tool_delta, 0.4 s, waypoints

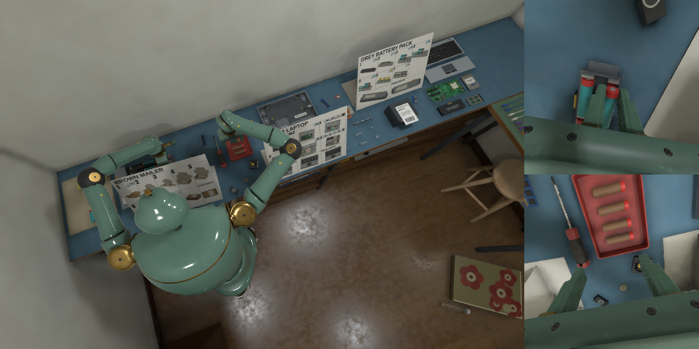R -168 1192 546, 0 100 0, 94 0 34, 73. L -529 1313 495, 0 100 0, 33 0 -94, 17. Base. Camera 1354, -2 95 30, 100 2 0

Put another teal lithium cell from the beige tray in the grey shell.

R500500500 L497500509500500500493 B500500500
